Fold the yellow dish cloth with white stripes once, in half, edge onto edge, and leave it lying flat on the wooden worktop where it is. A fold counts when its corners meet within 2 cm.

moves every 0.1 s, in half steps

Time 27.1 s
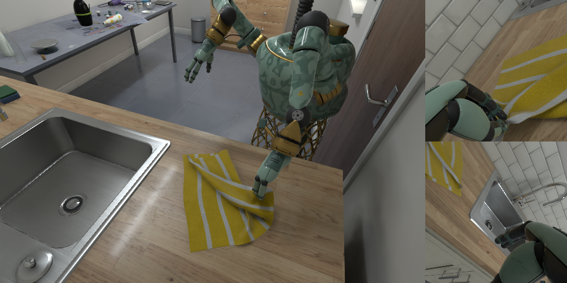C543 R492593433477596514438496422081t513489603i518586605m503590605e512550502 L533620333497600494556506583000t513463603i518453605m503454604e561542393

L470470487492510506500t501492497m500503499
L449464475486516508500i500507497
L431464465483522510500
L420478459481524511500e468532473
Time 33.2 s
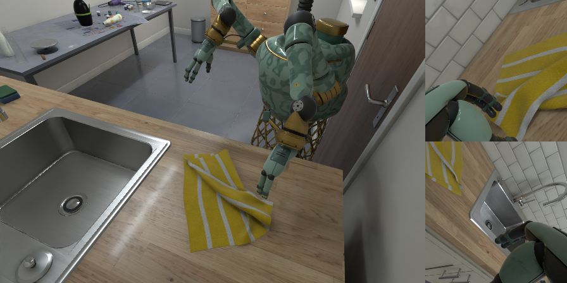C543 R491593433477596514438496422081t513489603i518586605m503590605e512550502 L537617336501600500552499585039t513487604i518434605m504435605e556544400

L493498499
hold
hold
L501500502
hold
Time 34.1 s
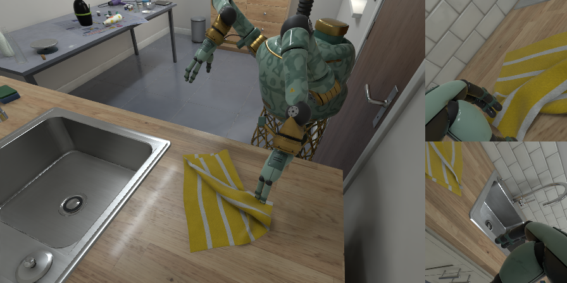C543 R491593433477596514438496422081t513489603i518586605m503590605e512550502 L536621334500600500547499588039t513487604i518434605m504435605e554546398

L502542495498486501500
L504542498500486500500
L503532501
L501520502
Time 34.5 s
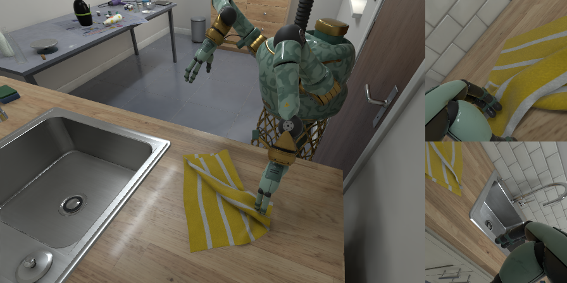C543 R491593433477596514438496422081t513489603i518586605m503590605e512550502 L536630333500600500538500592039t513487604i518434605m504435605e550550395

L503510503
L503502503
L503502503500498500500
Lt500499500
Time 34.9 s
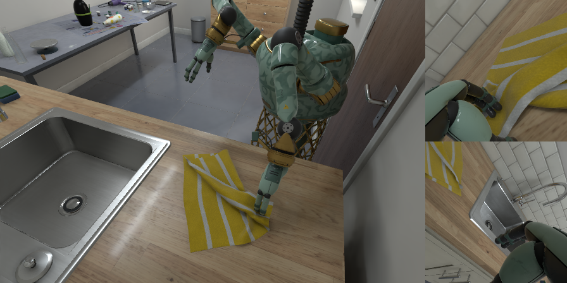C543 R492593433477596514438496422081t513489603i518586605m503590605e512550502 L536630333500600500538500593039t513487604i518434605m504435605e548551395

Lt500495500i500503500m500501500
L503502501t500498500m500502500
L502502499t500496500m500501500
L501502497i500503500m500503500
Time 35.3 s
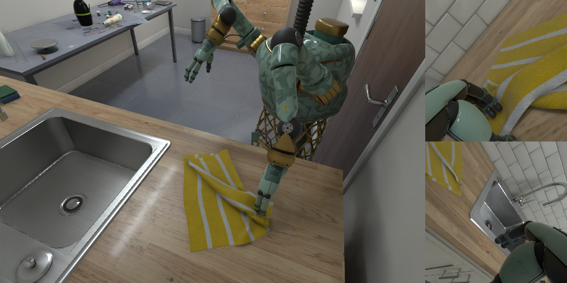C543 R491593433477596514438496422081t513489603i518586605m503590605e512550502 L536630333500600500538500593035t513484604i518436605m504436605e549551395

L500502496i500501500m499500500
L500502496t500494499i500504500m500502500
L500502496t500497500i500504500m500504500
L498502496t500497500i500504500
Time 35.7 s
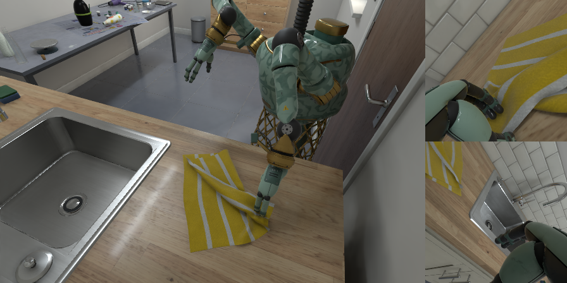C543 R491593433477596514438496422081t513489603i518586605m503590605e512550502 L536630331500600500538500593027t513479604i518441605m504439605e549551393

L498502496t499498501i500504501m500504501
L500502496t499497500i500504500m500504500
L501502497i500504500m500504500
L500502496t500496500i500505500m500505500
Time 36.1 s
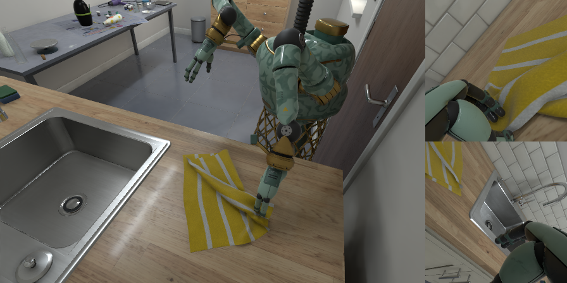C543 R491593433477596514438496422081t513489603i518586605m503590605e512550502 L535630330500600500538500593019t512477604i518446605m504444605e550551392

L500502496
L500502496t500497500i500504500m500504500
L501502497t500496500i500504500m500504500
L501502497t500496500m500504500
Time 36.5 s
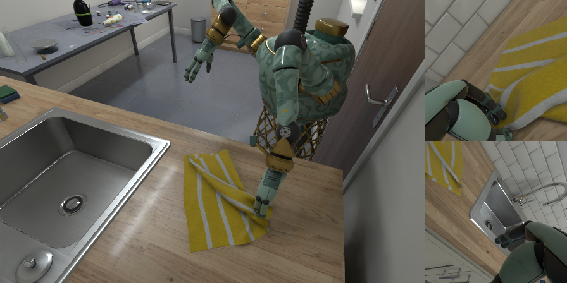C543 R491593433477596514438496422081t513489603i518586605m503590605e512550502 L535630329500600500538500593011t513474604i518451605m504449605e550551391

Lt500496500m500504500
Lt500499500m499500500
L501502502t500494498i500504499m500501499
Lt501489497i499507498m500503499
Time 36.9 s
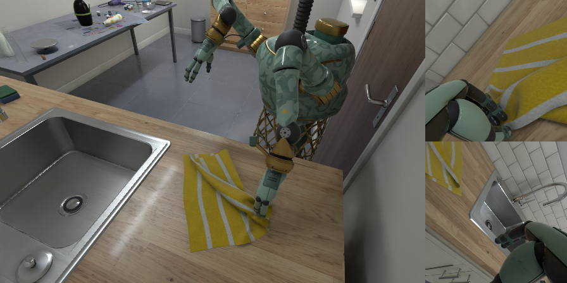C543 R491593433477596514438496422081t513489603i518586605m503590605e512550502 L535630328500600500538500593005t513471604i518454605m503452605e550551390

Lt501487496i499508497m500504499
L503492503
L504478505t501489496i500507497m500503499
L502460505496506502500i500508497
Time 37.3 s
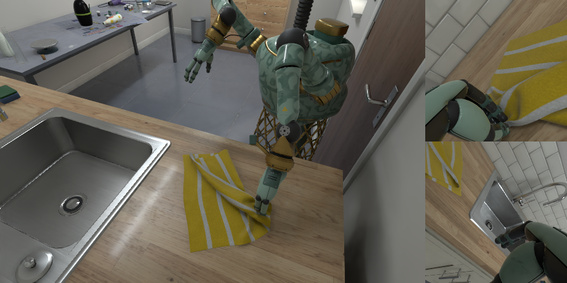C543 R491593433477596514438496422081t513489603i518586605m503590605e512550502 L534628328500600500538500593000t512467604i517455605m503455604e552550391

L500446504491516504500
L500454504491516504500t501489496
L500480504
L502498504498500501500
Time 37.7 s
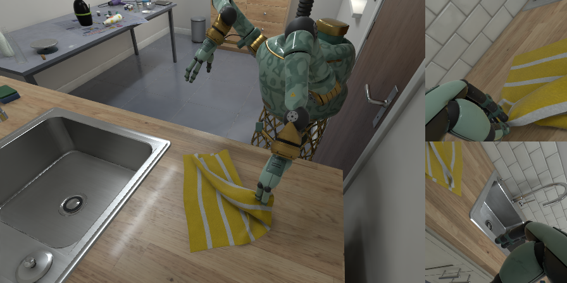C543 R492593433477596514438496422081t513489603i518586605m503590605e512550502 L534619329498600495546505589000t513467604i518456605m503455604e556545394

L501502502
L501500502
hold
hold
hold
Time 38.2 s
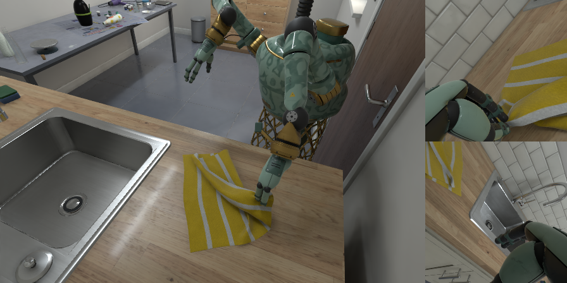C543 R492593433477596514438496422081t513489603i518586605m503590605e512550502 L534620329498600495545506589000t513467604i518456605m503455604e556545394

hold
hold
L503502503
hold
hold
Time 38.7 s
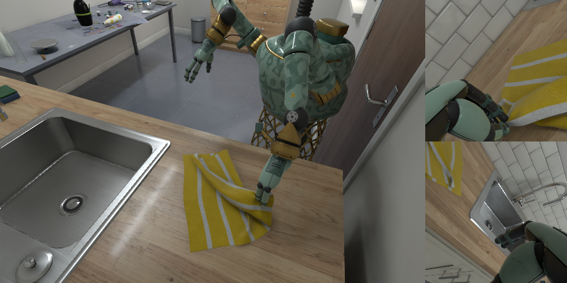C543 R491593433477596514438496422081t513489603i518586605m503590605e512550502 L534620329498600495545506589000t513467604i518456605m503455604e556545394

L502500504
L502496504498502501500
L497480503495508502500
L490464502491514504500
L474448496487520506500
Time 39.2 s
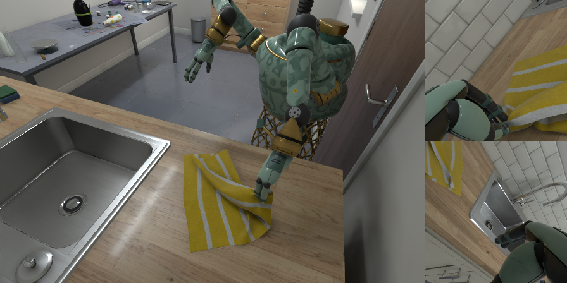C543 R491593433477596514438496422081t513489603i518586605m503590605e512550502 L533615328495600491550510586000t513467604i518455605m503455604e557544396

L458442490484526507500
L448460477484526507500
L440486464482526508500
L436512461483528510500
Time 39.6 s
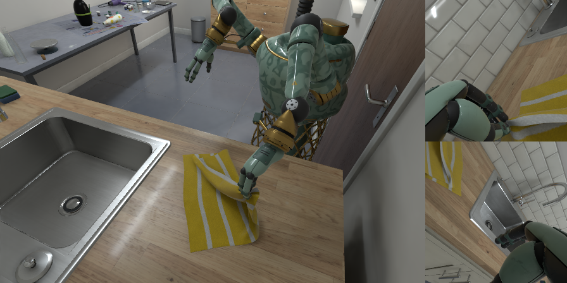C543 R492593433477596514438496422081t513489603i518586605m503590605e512550502 L521607323488597481565523572000t513467604i518455605m503455604e558544392

L435530464483528510500
L440542470483528510500
L445548476483528510500
L457548482482524508500
